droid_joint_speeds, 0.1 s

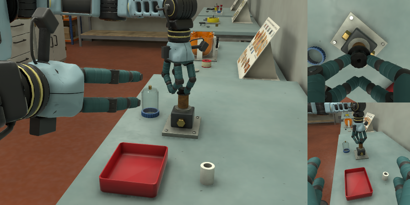R joints 57 35 -28 62 121 -92 18, 573 -168 264, -2 97 -24, 100 2 -1, 112, tips 19 -66 131, 19 66 131, -19 66 131, -19 -66 131. L joints 82 43 -79 76 -97 94 -9, 563 263 122, 0 0 -100, 75 -66 0, 19, tips 18 18 130, 19 -17 131, -19 -5 126, -19 5 126. Torso joints 722. Base. Camera 834 -560 410, -36 86 -35, 92 38 0

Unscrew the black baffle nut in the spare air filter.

[0.00, 0.00, 0.00, -0.01, 0.00, 0.00, 0.00, 0.00, 0.000, 0.000, 0.000, 0.000, 0.000, 0.000, 0.000, 0.000, 0.000, 0.000, 0.000, 0.000, -0.01, -0.17, 0.05, -0.24, -0.09, 0.04, 2.02, 0.96, 0.000, 0.000, 0.000, 0.000, 0.000, 0.000, 0.000, 0.000, 0.000, 0.000, 0.000, 0.000, 0.000, 0.000, 0.000, 0.00]
